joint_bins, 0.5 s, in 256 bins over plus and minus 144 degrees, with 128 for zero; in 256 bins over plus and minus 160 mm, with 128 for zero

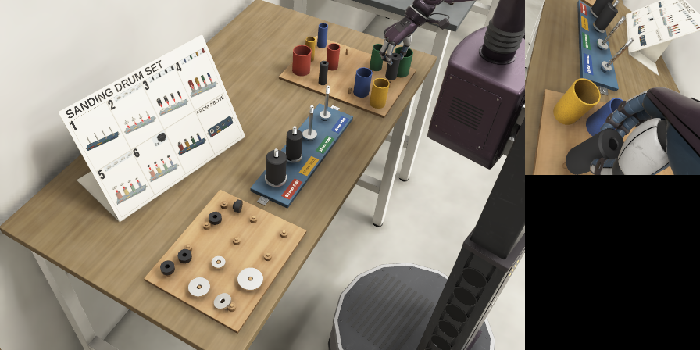R joints 71 84 -87 111 111 -48 -51, 395 -281 106, 0 0 -100, 42 91 0, 25, tips 13 20 104, 21 57 105, 5 57 105, -8 34 51, -18 33 46. Torso joints 730. Base. Camera -213 974 1107, 44 -50 -74, -75 -66 0

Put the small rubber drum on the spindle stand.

136 125 137 135 125 117 146 38 127 115 132 128 135 130 128 134 130 127 129 127 128 129 127 128 128 128 128
